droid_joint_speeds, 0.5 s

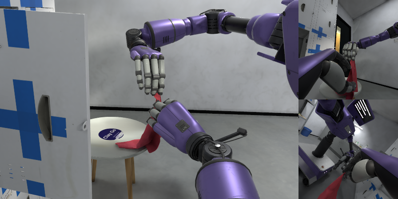R joints 124 78 -119 94 157 -87 -104, 578 -502 678, -15 45 -88, -27 84 47, 0, tips 26 76 218, 37 95 221, 7 86 218, -22 88 213, -48 92 191. L joints 63 12 -91 110 -39 -29 118, 511 -364 594, -1 -88 -47, -66 36 -66, 70, tips 26 -34 218, 37 -130 219, 7 -130 219, -22 -131 213, -48 -134 191. Torso joints 130. Camera 681 562 1010, -6 -94 -33, -100 5 6

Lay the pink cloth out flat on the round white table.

[0.00, 0.00, 0.00, 0.00, 0.00, 0.00, 0.00, 1.00, 0.000, 0.000, 0.000, 0.000, 0.000, 0.000, 0.000, 0.000, 0.000, 0.000, 0.000, 0.000, 0.000, 0.000, 0.000, -0.19, -0.03, 0.02, -0.07, 0.12, -0.39, 0.46, 0.59, 0.000, 0.000, 0.000, 0.000, 0.000, 0.000, 0.000, 0.000, 0.000, 0.000, 0.000, 0.000, 0.000, 0.000, 0.000, 0.000]
